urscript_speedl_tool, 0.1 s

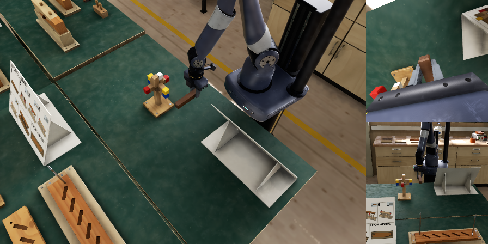R 53 972 825, 0 100 -1, 66 -1 -75, 25. Base. Camera 1902, 0 83 56, 100 0 0

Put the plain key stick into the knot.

speedl(in_tool([0.147, -0.112, -0.003, 0.00, 0.00, 0.00]), a=5)
rq_move(255)
set_base([0.000, 0.000, 0.00])
